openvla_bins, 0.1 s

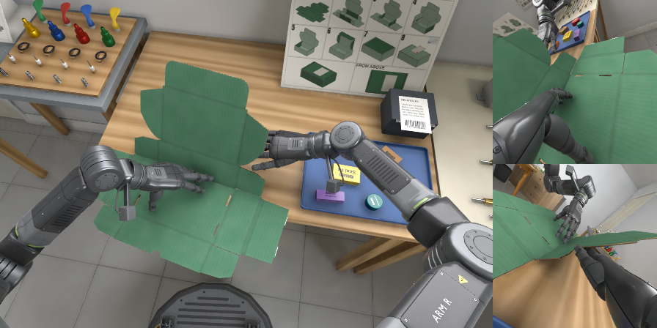R 66 -3 796, -30 29 91, -94 -23 -23, 28, tips 56 104 74, 27 144 97, 5 150 106, -18 145 98, -40 120 88. L -184 90 762, -2 54 84, -91 34 -24, 96, tips 15 12 123, 23 -119 118, 5 -151 105, -10 -122 117, -32 -111 98. Base. Camera 1528, -1 -46 -89

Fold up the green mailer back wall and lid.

130 129 129 122 130 132 75 128 128 128 128 128 128 128 128 128 128 128 128 128 128 128 128 128 128 128 128 128 255 128 128 128 128 128 128 128 128 128 125 126 126 128 128 128 128 128 128
